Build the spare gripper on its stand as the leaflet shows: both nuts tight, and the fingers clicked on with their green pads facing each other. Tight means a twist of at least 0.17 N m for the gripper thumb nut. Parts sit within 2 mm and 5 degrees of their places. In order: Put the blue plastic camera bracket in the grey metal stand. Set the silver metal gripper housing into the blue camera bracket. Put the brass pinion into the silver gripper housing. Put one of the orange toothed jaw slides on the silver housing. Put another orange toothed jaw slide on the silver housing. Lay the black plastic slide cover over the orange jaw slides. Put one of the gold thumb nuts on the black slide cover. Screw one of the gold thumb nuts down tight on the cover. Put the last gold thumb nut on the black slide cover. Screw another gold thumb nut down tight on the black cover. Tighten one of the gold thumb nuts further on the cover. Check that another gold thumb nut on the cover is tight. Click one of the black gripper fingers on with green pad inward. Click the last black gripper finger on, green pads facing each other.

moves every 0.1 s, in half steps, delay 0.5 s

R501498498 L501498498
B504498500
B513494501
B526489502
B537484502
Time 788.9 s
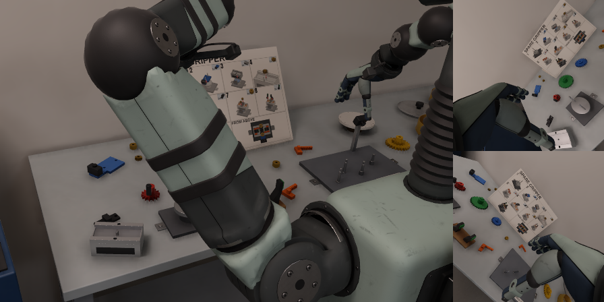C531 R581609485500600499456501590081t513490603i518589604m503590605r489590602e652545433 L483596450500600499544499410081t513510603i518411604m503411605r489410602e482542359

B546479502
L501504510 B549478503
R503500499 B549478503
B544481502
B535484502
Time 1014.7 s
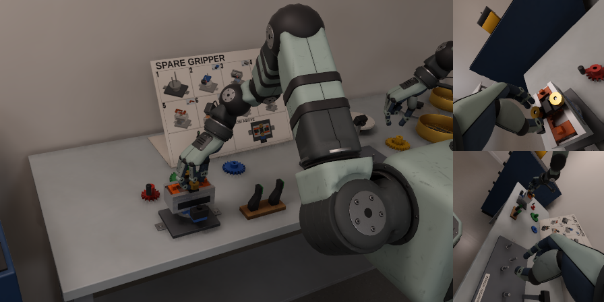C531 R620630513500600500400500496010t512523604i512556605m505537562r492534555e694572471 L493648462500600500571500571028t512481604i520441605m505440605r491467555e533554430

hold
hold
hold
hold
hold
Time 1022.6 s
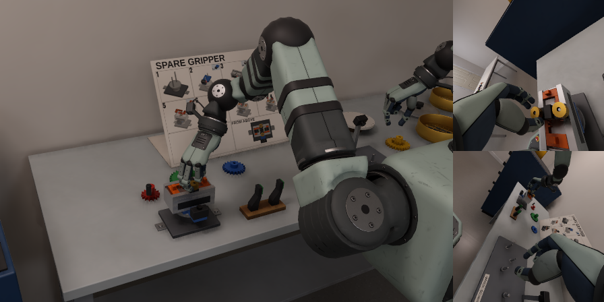C531 R619630513500600500400500496010t512523604i512556605m505537562r492534555e695572471 L494649462500600500541500591028t513480605i520440605m505441606r491466555e531562436

L499500497
L499498497500502500500t500496500i500502501m500504500
L499498497500506500500t500494500i500504501m500506500
L499498497500510500500i500505500
L500500496500510500500t500495500i500507500m500506500
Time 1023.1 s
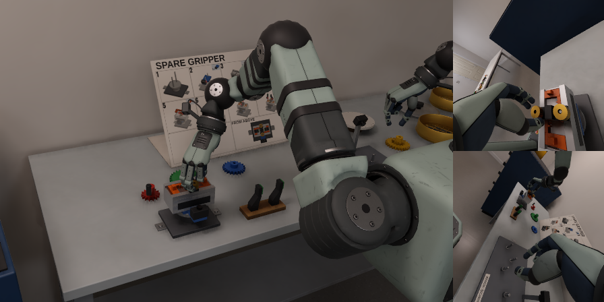C531 R620630513500600500400500496010t512523604i512556605m505537562r492534555e695572471 L494649461500600500540500592028t513481605i520440605m505441606r491466555e531562436

L500500496500512500500t500500499i500507500m500506500
L499500497502516501500i500506500m500506500
L498500496502536501500t500495499i499502499m500502499
L498500496500570500500t500489498i499503498m500502498r500500499
L498498499500596500500t501485496i499504498m500503497r500500497
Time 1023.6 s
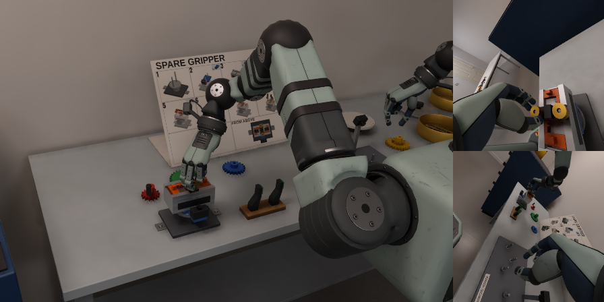C531 R620630513500600500400500496010t512523604i512556605m505537562r492534555e695572471 L494648462500600500545500590020t513477605i520444606m505446606r491466555e531561436

L499498497502604501500t500485496m500504497
L498498496502606501500i499505499m500505498
L495498497502604501500t500488497i499506498r500500498
L497500498502604501500r500500498
L496500500501606498500r500500498
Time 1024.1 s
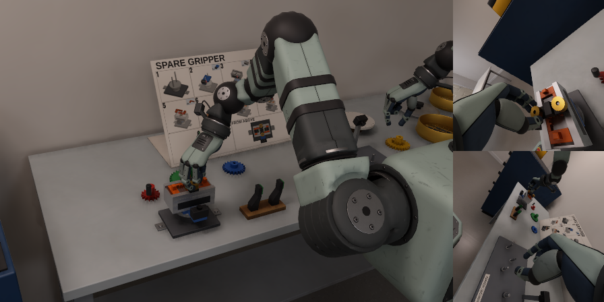C531 R620630513500600499400500496010t512523604i512556605m505537562r492534555e695572471 L494649461500600499575500566016t513477605i520448605m505449605r491466555e533553430

L497500501501604498500r500499498
L497500501503604499500t498489497i500505499r500499498
L500502500502602501500t498491497i500504499m500503498r500499498e435500430
L500502500502600501500r500499498e445508444
L502500501502602501500t499488497m500504498
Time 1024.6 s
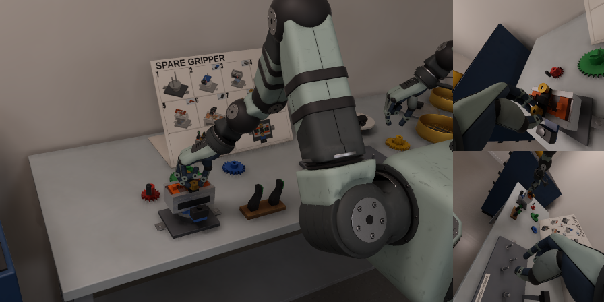C531 R620630513500600500400500496010t512523604i512556605m505537562r492534555e694572471 L493649461500600500597500475015t514475604i520448605m505449605r491466551e528543415

L502500501502606501500t499487497i499505499m500505498r500499499
L502498501502606501500t498488497m500503499
L506498501502608501500t499488497i499507498m501502499
L509498501501608503500
L508498498500608500500t502488497
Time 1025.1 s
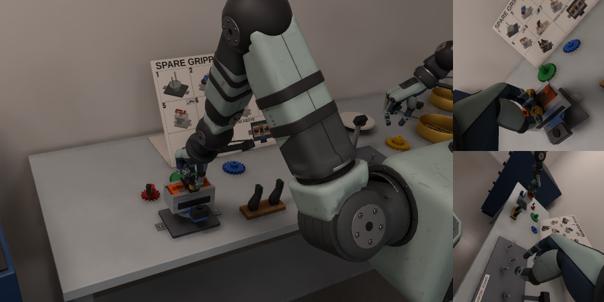C531 R620630513500600500400500496010t512523604i512556605m505537562r492534555e694572471 L493649462500600500539500408015t513476604i520448605m505449605r491465548e509544396

L507498497500606500500e476546548
L508498495500606500500
L506498494499606502500
L504498493499606502500
L504498493499606502500
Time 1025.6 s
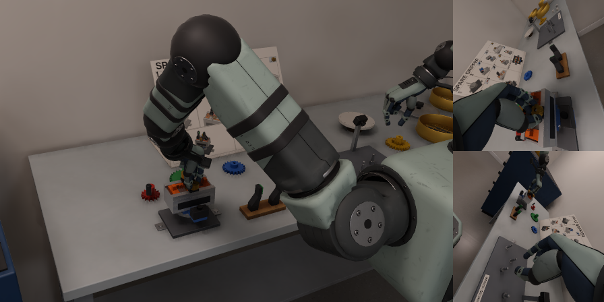C531 R619630513500600500400500496010t512523604i512556605m505537562r492534555e695572471 L493649462500600500446500416013t513475605i520447606m505452604r491464547e498554396

L502498492499606502500t504488496m500504498
L502498492499590502500
L502498492499548502500
L501498491499516502500
hold
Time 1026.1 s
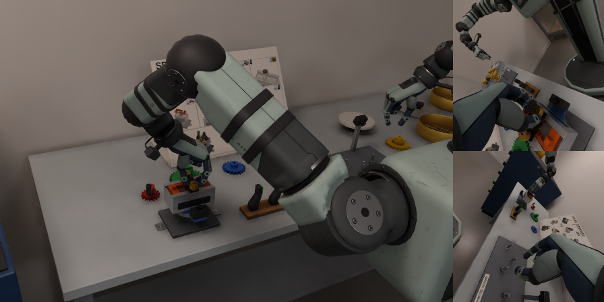C531 R620630514500600500400500496010t512523604i512556605m505537562r492534555e695572471 L494649463501600501400501496014t512475605i521447606m505451604r491464547e497565413

hold
hold
L498498492497494501500t499492498i499504499m500501500
L498498492497490501500t500499500i500501500m500501500
L499498490499486502500t500501500i500499500m500499500
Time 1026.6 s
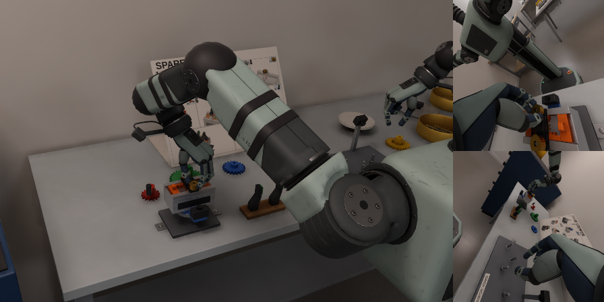C531 R620630514500600499400500496010t512523604i512556605m505537562r492534555e695572471 L495649463500600501411500547014t517475605i520447606m505452604r491464547e501568420

L498498492500480500500
L497500493498456499500t501501500i500499500m500499500
L498500496498430499500i500498500m500499500
L499500497497416501500t502503500i500495500m500496500
L499500497499414502500t499505500i500495500m500491500r500501503
